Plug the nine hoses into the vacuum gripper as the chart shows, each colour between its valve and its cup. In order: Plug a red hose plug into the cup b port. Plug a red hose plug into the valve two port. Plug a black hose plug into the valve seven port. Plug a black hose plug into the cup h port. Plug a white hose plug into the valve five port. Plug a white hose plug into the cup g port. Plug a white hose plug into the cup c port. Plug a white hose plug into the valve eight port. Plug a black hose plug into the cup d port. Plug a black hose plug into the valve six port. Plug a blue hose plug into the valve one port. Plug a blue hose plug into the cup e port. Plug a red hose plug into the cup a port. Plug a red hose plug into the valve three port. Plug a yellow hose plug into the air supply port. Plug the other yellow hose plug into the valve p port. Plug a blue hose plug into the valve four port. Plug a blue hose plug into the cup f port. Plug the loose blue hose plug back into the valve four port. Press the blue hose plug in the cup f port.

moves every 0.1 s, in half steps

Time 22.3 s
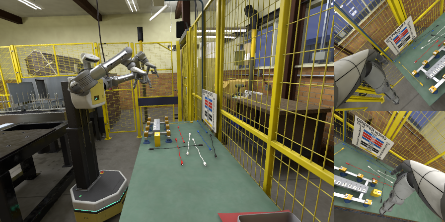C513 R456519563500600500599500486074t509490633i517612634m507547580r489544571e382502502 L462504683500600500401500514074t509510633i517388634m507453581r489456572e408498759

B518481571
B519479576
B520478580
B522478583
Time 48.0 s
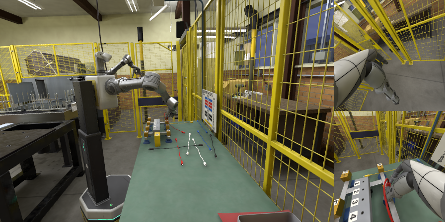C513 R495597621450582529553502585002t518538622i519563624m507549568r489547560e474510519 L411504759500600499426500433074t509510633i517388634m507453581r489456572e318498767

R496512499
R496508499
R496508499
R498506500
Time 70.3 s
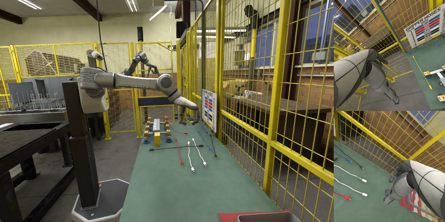C513 R523559444500600500600500495013t516530622i518571624m507547580r489543571e410500451 L468504690500600500403500477074t509510633i517388634m507453581r489456572e390498742

B524518470
B511508486
hold
hold
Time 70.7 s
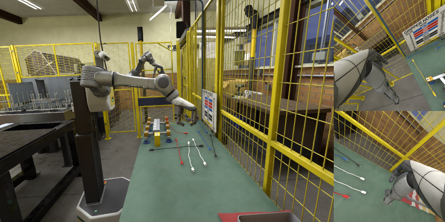C513 R521559442500600500600500490013t516530622i518571624m507547580r489543571e406498454 L479504690499600499402499482074t509510633i517388634m507453581r489456572e403497745

hold
hold
hold
hold
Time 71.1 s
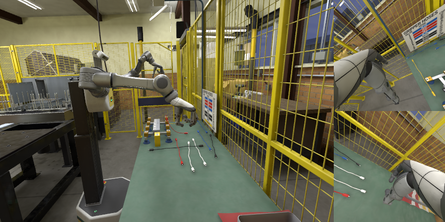C513 R520559440500600500599500490012t516530622i518571624m507547580r489543571e407500454 L479504689500600500402499482074t509510633i517388634m507453581r489456572e403498745

hold
hold
hold
hold
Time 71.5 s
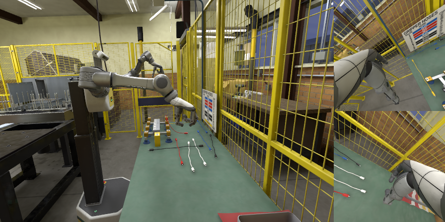C513 R520559440500600500599500490012t516530622i518571624m507547580r489543571e407499454 L478503689500600500402500482074t509510633i517388634m507453581r489456572e403498745

L504504501500502500500
L514512493500508502500
L533526477500516502500
L558546459497528503500e550528476
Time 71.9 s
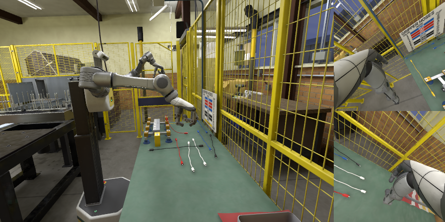C513 R520559440500600500599500490012t516530622i518571624m507547580r489543571e407500454 L482506687499600499401499488074t509510633i517388634m507453581r489456572e406500743

L583568441497538503500e562536466
L600592422500548502500e575554455
L611616405503556497500e585568441
L614638387504562493500e589578428
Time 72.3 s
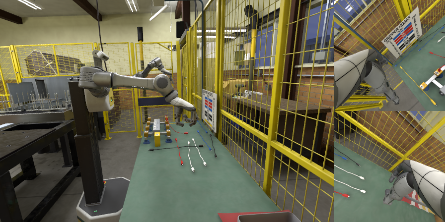C513 R520559440500600500599500490012t516530622i518571624m507547580r489543571e407500454 L502525671496600501402496521074t509510633i517388634m507453581r489456572e422509734

L609656371505566489500e583584418
L599670356509568482500e581592403
L583678346512570476500e570594394
L564682339514570470500e560594387
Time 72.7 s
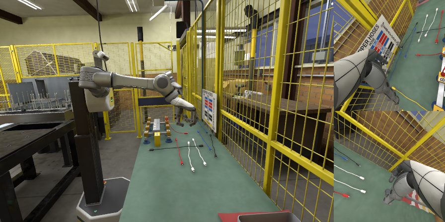C513 R520559440500600500599500490012t516530622i518571624m507547580r489543571e407499454 L524559642506600508423500564074t509510633i517388634m507453581r489456572e439526714

L544674338515568467500e546590386
L524658343518566463500e533584387
L507638353516562463500e523572392
L494616369513556464500e515562403
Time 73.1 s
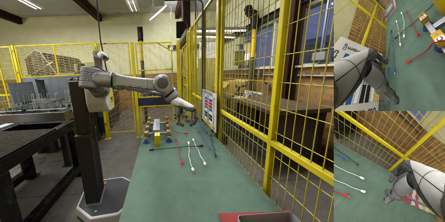C513 R520559440500600500599500490012t516530622i518571624m507547580r489543571e407499454 L532589614529595511457502590074t509510633i517388634m507453581r489456572e447542691

L487590387510546468500e507554415
L485566412509536473500e501542432
L486542441505526481500e500528452
L491520471502514490500e499516471
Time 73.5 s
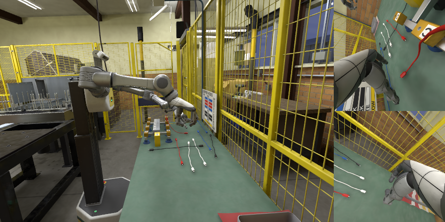C513 R520559440500600500599500490012t516530622i518571624m507547580r489543571e407499454 L532608590551586506489500599074t509510633i517388634m507453581r489456572e448550678

L496506493e500506485
hold
hold
hold
hold
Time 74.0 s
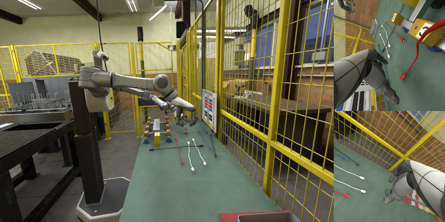C513 R520559440500600500599500490012t516530622i518571624m507547580r489543571e407499454 L531609589552585505491500600074t509510633i517388634m507453581r489456572e447551677

L496496501
L495494503
hold
hold
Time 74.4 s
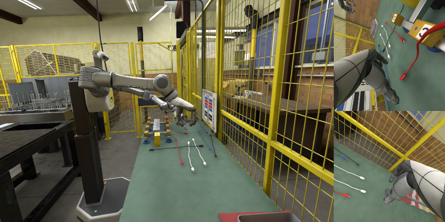C513 R520559440500600500599500490012t516530622i518571624m507547580r489543571e407499454 L531608589552585505491500600074t509510633i517388634m507453581r489456572e447551677

L496498501
hold
Lt501497501i500501501
L504514501t501494501i500504501
L512536501499502498500t502491501i500507501
L516554500t502490500i500509501
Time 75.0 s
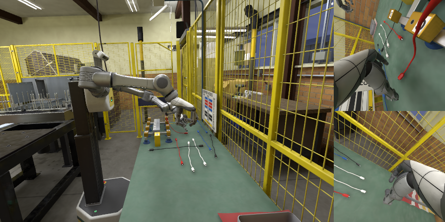C513 R520559440500600500599500490012t516530622i518571624m507547580r489543571e407499454 L533612589552585505491500600065t510504634i517393635m507453581r489456572e447552675

L516558502t502491500i500510500
L510554502t502491498i500510499
L502544500t502491494i500510495
L500532502t502490491i499510492
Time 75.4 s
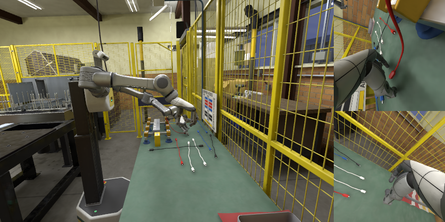C513 R520559440500600500599500490012t516530622i518571624m507547580r489543571e407499454 L536624589553585504492501600042t513489630i515407632m507453581r489456572e446557670

L497526503t502491490i500510490
L497520505t501495495i501507495
Lt501496497i502507496
L497514503i501508499
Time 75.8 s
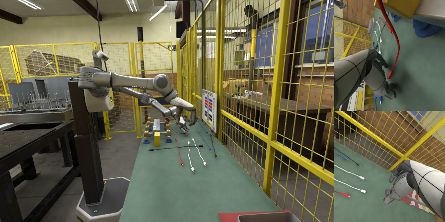C513 R520559440500600500599500490012t516530622i518571624m507547580r489543571e407499454 L536625589553585504492501600033t514483622i516414624m507453581r489456572e446558668

hold
L495512505t501497500i501507500
Lt501497500
Lt501495500i501506500
hold
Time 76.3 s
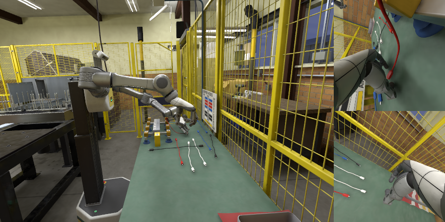C513 R520559440500600500599500490012t516530622i518571624m507547580r489543571e407499454 L536625588553585503492502600030t515481622i516417623m507453581r489456572e446558668

hold
L494504507
L494494507i500501500
L497480505t500498500
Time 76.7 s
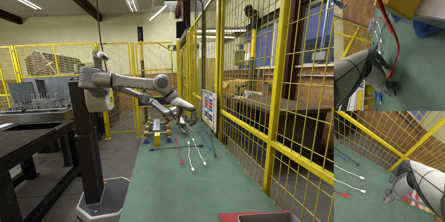C513 R520559440500600500599500490012t516530622i518571624m507547580r489543571e407499454 L536625589553585504491501600025t515478622i517419623m507453581r489456572e446558669

L497466503t501498500
L495454503t501497500i500499500
L496448501t501496500
L498462501
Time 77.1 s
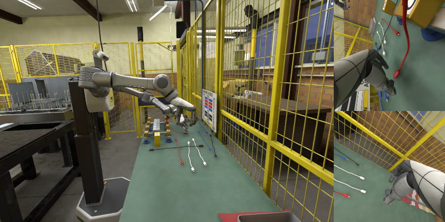C513 R520559440500600500600500490012t516530622i518571624m507547580r489543571e407499454 L536617589553585504491500600022t516474622i516418623m507453581r489456572e447554672

L498484501t501496500
hold
Lt501496500
hold
